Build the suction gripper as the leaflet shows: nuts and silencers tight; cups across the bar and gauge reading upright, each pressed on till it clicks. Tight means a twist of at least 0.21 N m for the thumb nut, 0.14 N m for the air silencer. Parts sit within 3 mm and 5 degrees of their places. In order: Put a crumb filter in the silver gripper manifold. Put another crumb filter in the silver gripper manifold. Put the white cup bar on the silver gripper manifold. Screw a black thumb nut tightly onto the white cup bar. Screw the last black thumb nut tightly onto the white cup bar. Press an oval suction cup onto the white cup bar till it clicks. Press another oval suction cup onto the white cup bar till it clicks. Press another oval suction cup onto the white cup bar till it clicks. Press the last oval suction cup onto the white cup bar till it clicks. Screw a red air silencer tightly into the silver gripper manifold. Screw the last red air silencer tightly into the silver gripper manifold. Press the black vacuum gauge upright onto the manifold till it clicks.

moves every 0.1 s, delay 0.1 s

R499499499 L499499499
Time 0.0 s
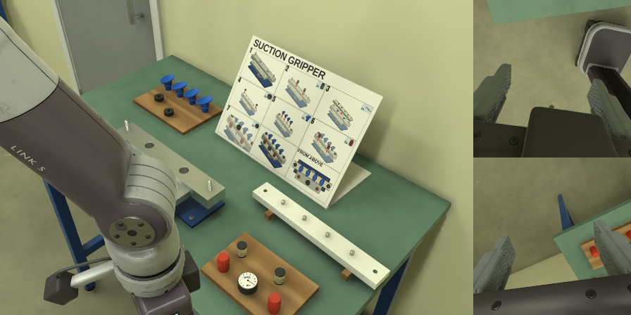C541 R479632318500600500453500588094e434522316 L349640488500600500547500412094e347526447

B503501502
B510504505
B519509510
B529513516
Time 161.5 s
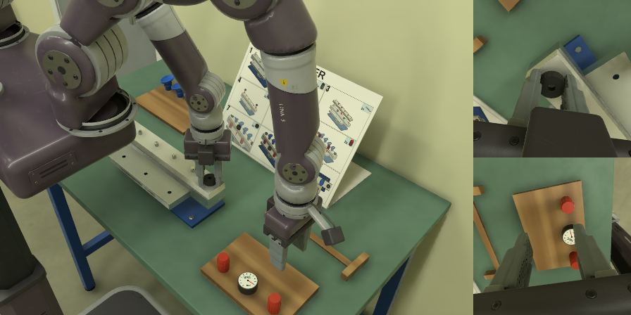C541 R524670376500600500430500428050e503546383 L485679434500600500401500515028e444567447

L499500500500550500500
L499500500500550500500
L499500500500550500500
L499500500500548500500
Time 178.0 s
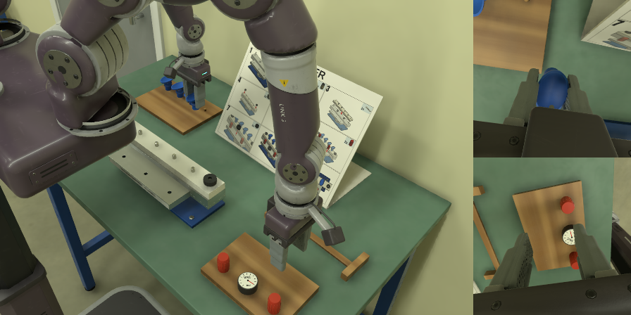C541 R524670376500600500430500428050e503546383 L470683516500600501571500430033e439565501

L504489458
L508490457499500500500
L509491456
L508491456
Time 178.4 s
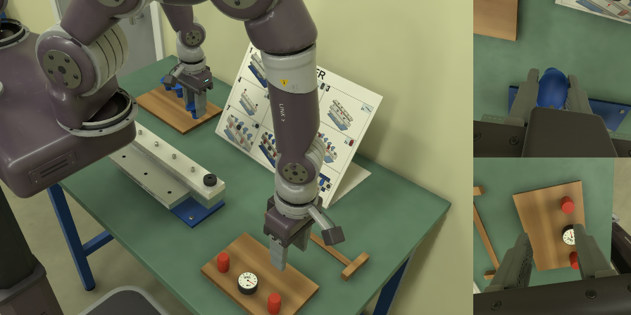C541 R524670376500600500430500428050e503546383 L473680500500600501572501431033e441561492

L508490456
L507490457
L509490457
L510490457
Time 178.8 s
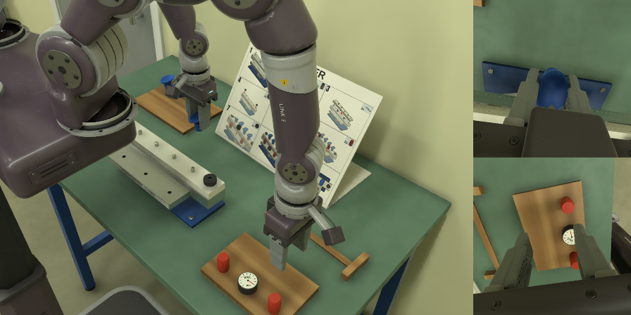C541 R524670376500600500430500428050e503546383 L477675479500600501572501431033e443557476

L509490457
L505490457
L500493456
L494496457
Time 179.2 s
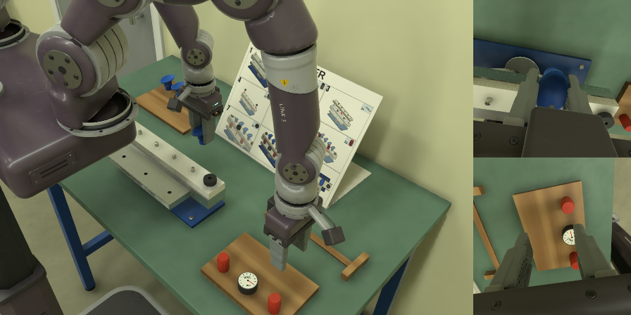C541 R524670376500600500430500428050e503546383 L480672463500600501572501431033e443555467

L490499461
L489501466
L490502475
Re501501499 L492501483e494502489
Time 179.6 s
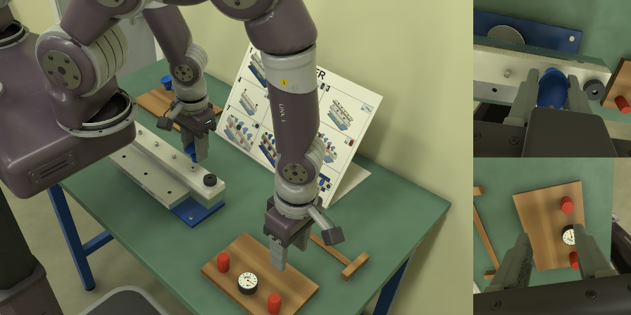C541 R524670376500600500430500428050e503546383 L476672447500600501572501431033e441554456

L494500492
L497499497
L499499500
hold
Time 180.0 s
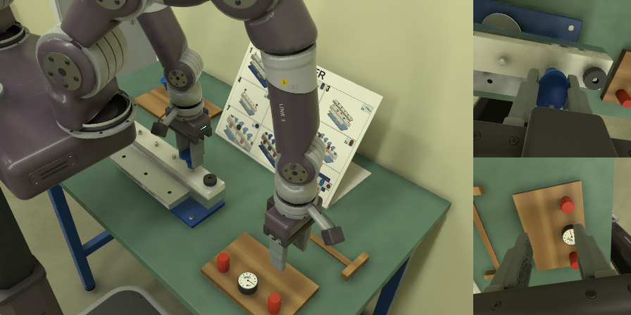C541 R524670376500600500430500428050e503546383 L475672444500600500572500431033e439555453

hold
hold
L498501501
L498503501
L499504501
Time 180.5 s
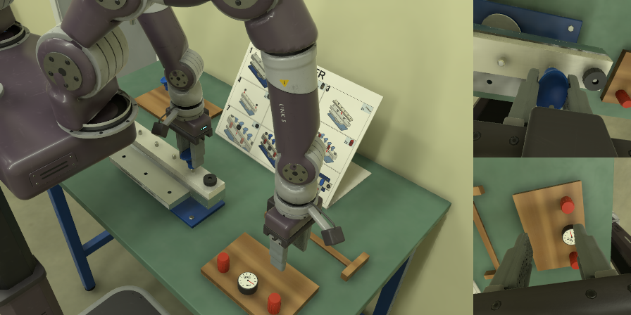C541 R524670376500600500430500428050e503546383 L475673444500600500572500431033e440555453

L499504501
L499503500
L499502500
L499502500
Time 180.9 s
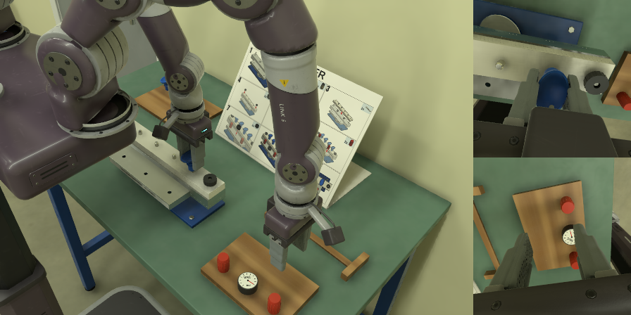C541 R524670376500600500430500428050e503546383 L475675444500600500572500431033e440557453

hold
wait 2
L498500500
L498502500
L498503500
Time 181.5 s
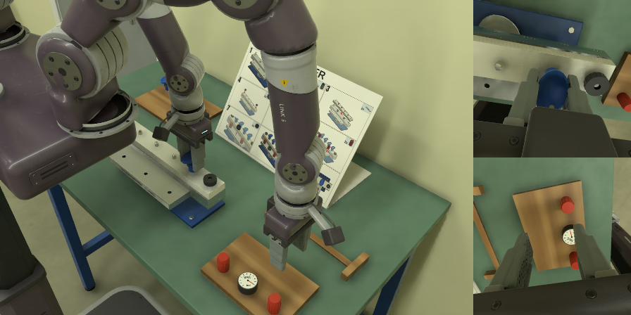C541 R524670376500600500430500428050e503546383 L475675444500600500572500431033e440557453

L499503501
L498503501
L498503500
hold
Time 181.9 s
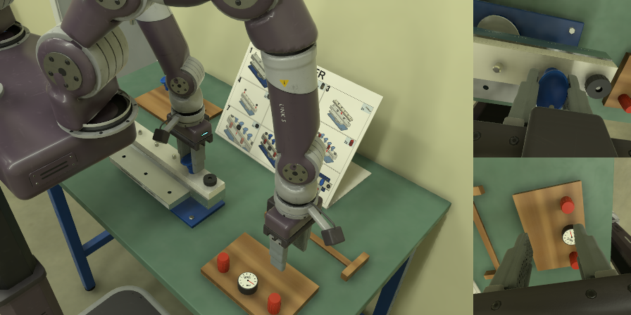C541 R524670376500600500430500428050e503546383 L475676444500600500572500431033e441558453

hold
L498503501
L498504501
L499505501
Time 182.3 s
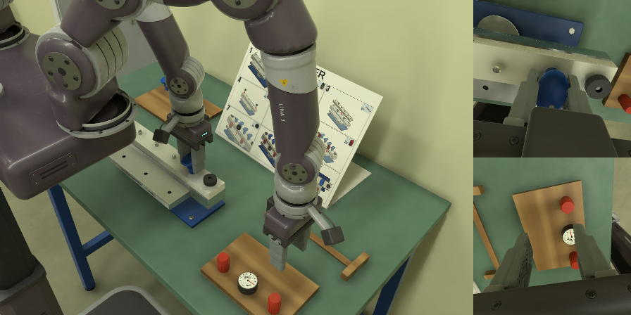C541 R524670376500600500430500428050e503546383 L475677444500600500572500431033e441559453

hold
hold
hold
L498503500
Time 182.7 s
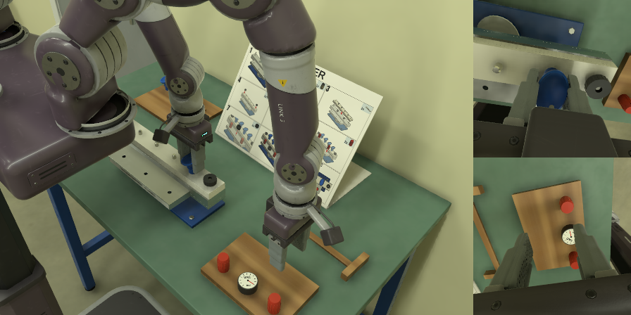C541 R524670376500600500430500428050e503546383 L475677444500600500572500431033e441559453

L498501500
L498500500
L498498500
hold
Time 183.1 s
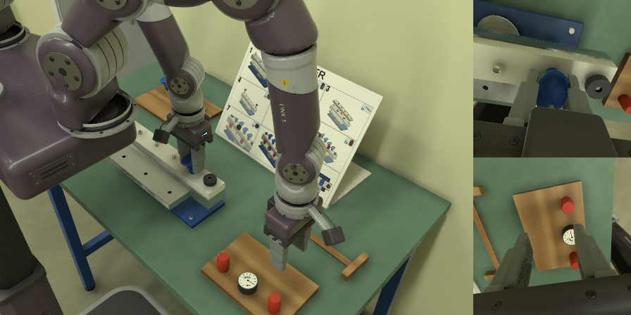C541 R524670376500600500430500428050e503546383 L475677444500600500572500431033e441558453

hold
L498497500
hold
L498497501
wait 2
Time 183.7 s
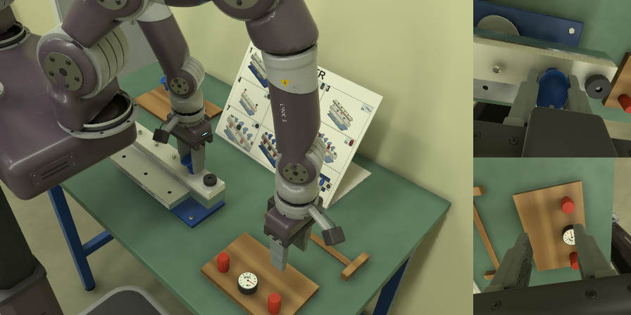C541 R524670376500600500430500428050e503546383 L475677444500600500572500430033e441558453

L498498500500500500514
L498499500500500500512
hold
hold
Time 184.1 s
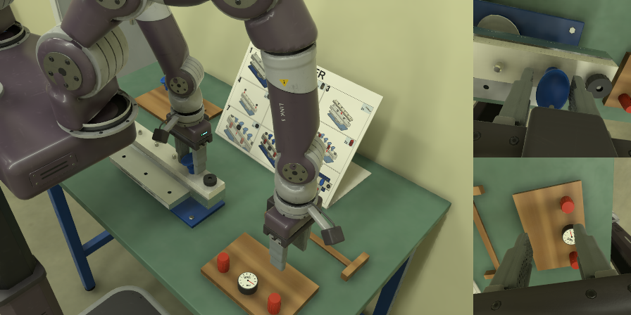C541 R524670377500600500430500428050e503546383 L474676444500600500572500430045e441558453

L500497501
L501495502
L504493505
L505492507
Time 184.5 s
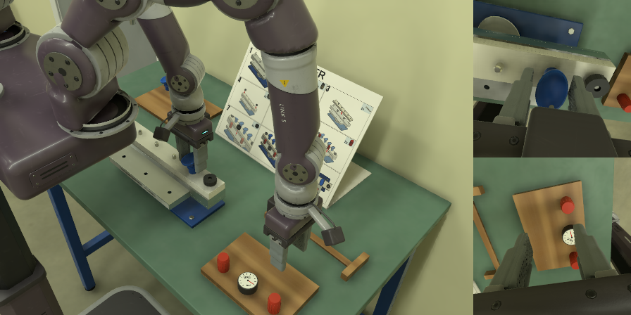C541 R524670376500600500430500428050e503546383 L476675445500600500572500430045e441557454

L503494505
hold
hold
hold
L505496506500500500503
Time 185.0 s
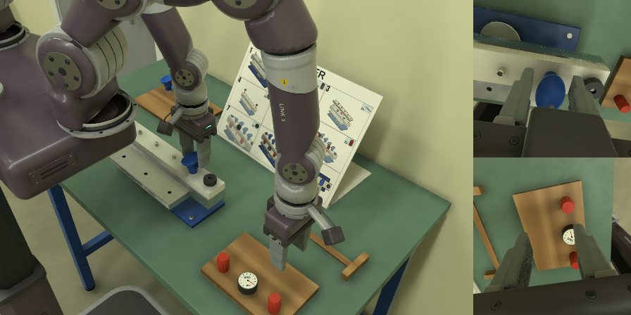C541 R524670376500600500430500428050e503546383 L477673446500600500572500430045e441557455

L513492514
L520489523500500500496
L522490532
L513494539
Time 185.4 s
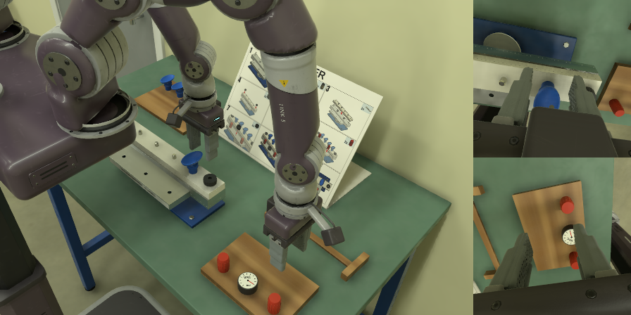C541 R524670376500600500430500428050e503546383 L482671452500600500572500430044e442556459

L501500543500499500500
L491504545501498499500
L485507546
L484508546501499500500
